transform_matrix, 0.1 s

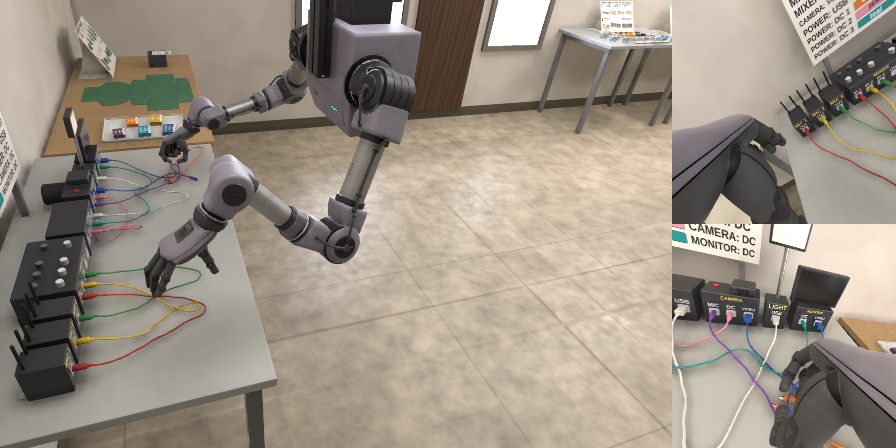R 435 -508 85, 13 32 -94, 85 -53 -6, 6, tips 15 31 109, 22 61 110, 5 43 74, -11 40 66, -27 38 59. L 521 321 262, 0 0 -100, -100 0 0, 96, tips 15 12 123, 26 -106 124, 5 -106 125, -16 -106 122, -40 -102 103. Base. Camera 572 1070 897, -37 -73 -57, -91 41 6
right matrix: 0.517 0.845 0.135 0.435 0.784 -0.531 0.323 -0.508 0.345 -0.061 -0.937 0.085; gripper: 0.006; thumb: 0.015 0.031 0.109; index: 0.022 0.061 0.110; middle: 0.005 0.043 0.074; ring: -0.011 0.040 0.066; little: -0.027 0.038 0.059
left matrix: 0.000 -1.000 -0.003 0.521 -1.000 0.000 0.001 0.321 -0.001 0.003 -1.000 0.262; gripper: 0.096; thumb: 0.015 0.012 0.123; index: 0.026 -0.106 0.124; middle: 0.005 -0.106 0.125; ring: -0.016 -0.106 0.122; little: -0.040 -0.102 0.103
base: 0.000 0.000 0.000

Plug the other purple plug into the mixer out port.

right matrix: 0.517 0.845 0.134 0.436 0.784 -0.531 0.322 -0.507 0.343 -0.061 -0.937 0.085; thumb: 0.015 0.030 0.109; middle: 0.005 0.044 0.074; ring: -0.012 0.041 0.065
left matrix: 0.001 -1.000 0.000 0.521 -1.000 -0.001 0.000 0.322 0.000 0.000 -1.000 0.263; index: 0.026 -0.105 0.124
base: -0.005 0.009 -0.062
